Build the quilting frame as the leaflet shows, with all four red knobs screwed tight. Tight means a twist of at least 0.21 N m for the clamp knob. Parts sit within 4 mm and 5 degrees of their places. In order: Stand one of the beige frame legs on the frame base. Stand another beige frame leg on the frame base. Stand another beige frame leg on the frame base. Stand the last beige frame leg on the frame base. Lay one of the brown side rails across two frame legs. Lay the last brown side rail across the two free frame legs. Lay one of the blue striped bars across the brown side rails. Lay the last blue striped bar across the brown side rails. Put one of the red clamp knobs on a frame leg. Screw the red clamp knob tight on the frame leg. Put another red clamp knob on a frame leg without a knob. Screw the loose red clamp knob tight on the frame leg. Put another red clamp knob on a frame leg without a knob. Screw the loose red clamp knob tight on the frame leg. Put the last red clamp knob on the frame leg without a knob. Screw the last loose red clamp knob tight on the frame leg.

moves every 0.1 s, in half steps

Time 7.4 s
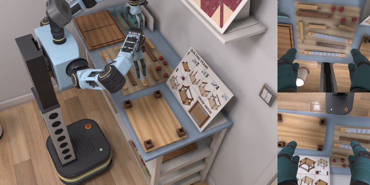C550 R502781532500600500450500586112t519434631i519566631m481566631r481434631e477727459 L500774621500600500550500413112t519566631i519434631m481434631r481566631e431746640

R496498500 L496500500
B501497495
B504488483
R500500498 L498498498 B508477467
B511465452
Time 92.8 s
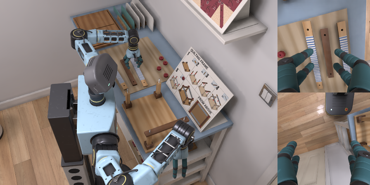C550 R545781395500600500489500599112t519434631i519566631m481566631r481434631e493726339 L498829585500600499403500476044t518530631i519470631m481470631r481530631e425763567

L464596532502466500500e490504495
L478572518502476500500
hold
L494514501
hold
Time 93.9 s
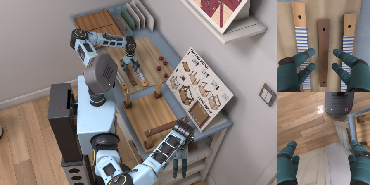C550 R545781395500600500489500599112t519434631i519566631m481566631r481434631e493726339 L494843588499600500407499464035t518526631i519475631m481474630r481525630e425764567

L501566494t500501501i500497501m500498501r500502501
L498562498502498498500
L498550498t500504501i500494501r500506501
L498530498
Lm500499500
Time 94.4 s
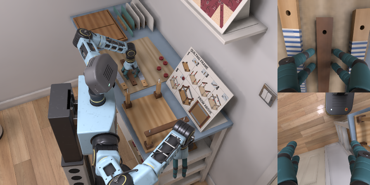C550 R545781395500600500489500599112t519434631i519566631m481566631r481434631e493726339 L494854587500600500407500463038t518527631i519473631m481473631r481526631e429764569

hold
Lt501495500i500505500m500505500r500495500
hold
hold
Lt500495500i500505500m500505500r500495500
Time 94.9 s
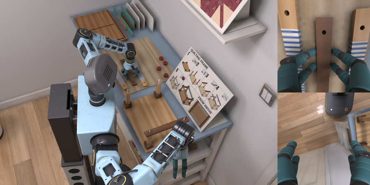C550 R545781395500600500489500599112t519434631i519566631m481566631r481434631e493726339 L494855587500600500407500463032t519525631i519476631m481476631r481523631e429764569

Lt500495500i500505500m500505500r500495500
Lt500495500i500505500m500505500
L500502500t500494500i500499500m500500499r500501500
Lt500499500i500501500m500501500r500499500
L500500500t500486495i500520492m500520492r500479492
L500498500t500475488i500538480m500538480r500462480
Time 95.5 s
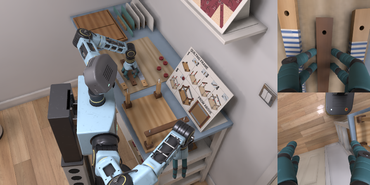C550 R545781395500600500489500599112t519434631i519566631m481566631r481434631e493726339 L494855587500600500407500463026t519521631i519479631m481479631r481521631e429764569

L500490500t500467481i500547467m500547467r500453466
L500466500r500454467
L498442500t500470483e475500487
L498424498t500470484i500546467r500455468
L498422498
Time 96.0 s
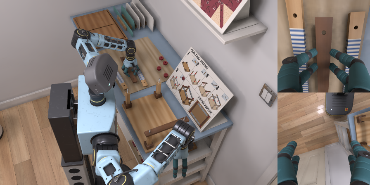C550 R545781395500600500489500599112t519434631i519566631m481566631r481434631e493726339 L494847587500600501407500463023t519519630i519480631m481480631r481519631e426764567

L498444498
L498470498
hold
hold
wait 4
L498498498
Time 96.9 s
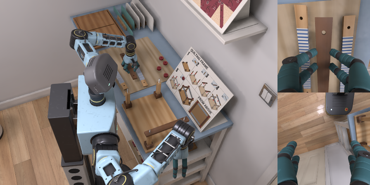C550 R545781395500600500489500599112t519434631i519566631m481566631r481434631e493726339 L494841587500600500407500463023t519519630i519480631m481480631r481519631e424763566

L498498496
hold
hold
hold
L508476483500482500500
L520452466500462500500
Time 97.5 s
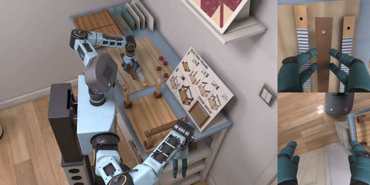C550 R545781395500600500489500599112t519434631i519566631m481566631r481434631e493726339 L494840587500600500407500463023t519519630i519480631m481480631r481519631e424763566

L532424443500436500500
L542408428500422500500e511504507
L549402417500412500500e523508515
L554404409498408500500e540510522
L555410405498404500500e555510528
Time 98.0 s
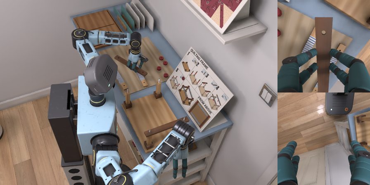C550 R545781395500600500489500599112t519434631i519566631m481566631r481434631e493727339 L504822572500600501441501419023t519519630i519480631m481480631r481519631e427764568

L557420406498404500500
L554432407500406500500
L552446409498408500500
L547460417498412500500
L542474428498420500500t500471485i500546466m500546467
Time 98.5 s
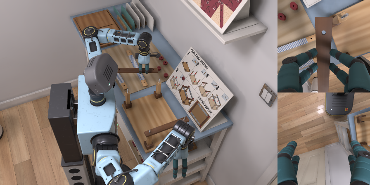C550 R545781395500600500489500599112t519434631i519566631m481566631r481434631e493726339 L515808553500600500506500400023t519519630i519480631m481480631r481519631e443764574

L532486443498434500500
L522494460500450500500
L511498475500470500500
hold
hold
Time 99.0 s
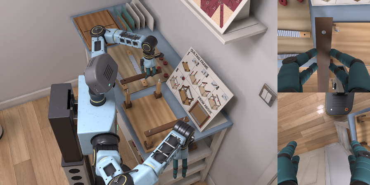C550 R545781395500600500489500599112t519434631i519566631m481566631r481434631e493726339 L520807545500600500539500408023t519519630i519480631m481480631r481519631e452765576

hold
hold
L503504488
L509510477
L514514465
L516516462
